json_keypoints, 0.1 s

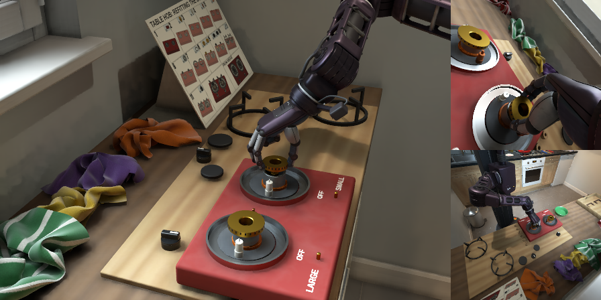R 521 -123 111, 0 0 -100, 100 6 0, 39, tips 13 11 105, 20 62 105, 5 63 105, -9 36 47, -18 35 43. Base. Camera 612 681 586, 0 -87 -49, -100 0 0
{"arm": {"points": [521.6, -122.5, 230.6, 491.9, -124.5, 110.6, 550.8, -121.0, 110.5], "thumb": [12.8, 11.0, 104.7], "index": [20.4, 62.1, 104.9], "middle": [5.0, 63.1, 105.4], "ring": [-8.9, 35.9, 46.8], "little": [-18.4, 35.3, 42.5]}, "base": [0.0, 0.0, 0.000]}

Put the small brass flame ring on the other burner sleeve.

{"arm": {"points": [521.9, -121.5, 226.0, 499.6, -123.1, 106.0, 543.6, -120.5, 105.9], "thumb": [14.6, 33.8, 99.7], "index": [19.0, 51.3, 102.5], "middle": [4.5, 52.0, 101.5], "ring": [-9.1, 36.1, 46.5], "little": [-18.1, 35.3, 42.5]}, "base": [0.1, -0.1, 0.000]}
